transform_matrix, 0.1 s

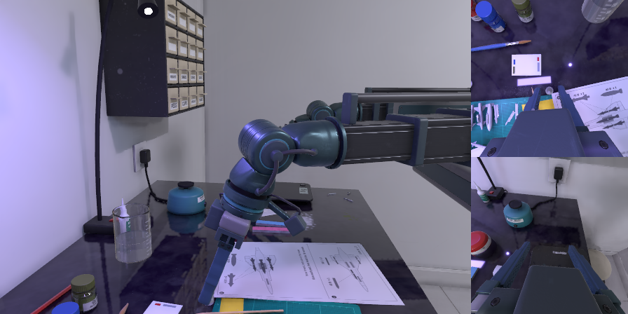R 654 -94 98, 77 0 -64, 0 -100 0, 80. L 669 425 27, 34 0 -94, -1 -100 0, 36. Camera 559 912 339, 14 -97 -21, -99 -15 1
right matrix: 0.643 0.000 0.766 0.654 -0.002 -1.000 0.002 -0.094 0.766 -0.003 -0.643 0.098; gripper: 0.080
left matrix: 0.940 -0.006 0.342 0.669 -0.005 -1.000 -0.003 0.425 0.342 0.001 -0.940 0.027; gripper: 0.036

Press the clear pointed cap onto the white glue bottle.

right matrix: 0.642 0.001 0.767 0.654 -0.002 -1.000 0.002 -0.094 0.767 -0.003 -0.642 0.094
left matrix: 0.940 -0.006 0.340 0.669 -0.005 -1.000 -0.003 0.425 0.340 0.001 -0.940 0.022
